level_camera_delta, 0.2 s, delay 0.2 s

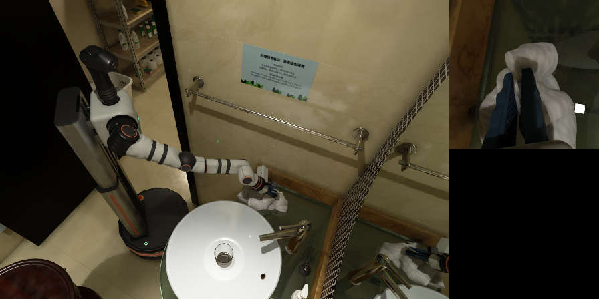R 240 1080 610, 69 72 -4, -12 6 -99, 9. Camera 1180, 0 77 64, 100 0 0

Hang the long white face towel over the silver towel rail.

R500500500500500500521
